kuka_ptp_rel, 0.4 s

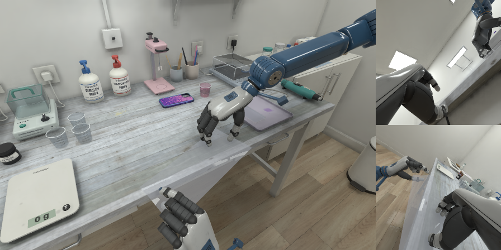R joints -1 60 -30 114 42 -37 9, 566 -333 25, 8 3 -100, 85 51 8, 66, tips 19 23 177, 30 111 178, 6 111 178, -18 112 173, -39 115 155. L joints 23 6 -74 40 -130 -83 165, 684 -65 -4, 89 -45 1, 1 0 -100, 28, tips 21 -32 176, 22 -101 178, 9 -62 105, -14 -57 94, -31 -56 85. Torso joints 503. Camera 546 229 507, 19 -77 -61, -97 -25 0

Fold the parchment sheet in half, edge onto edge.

R: PTP_REL {A1 -1.34, A2 -0.74, A3 1.11, A4 0.90, A5 -2.58, A6 -0.88, A7 2.35}
R: GRIP(69.3)
R: SET_thumb({thumb_x 3.0, thumb_y -1.4, thumb_z -0.1})
L: GRIP(28.0)
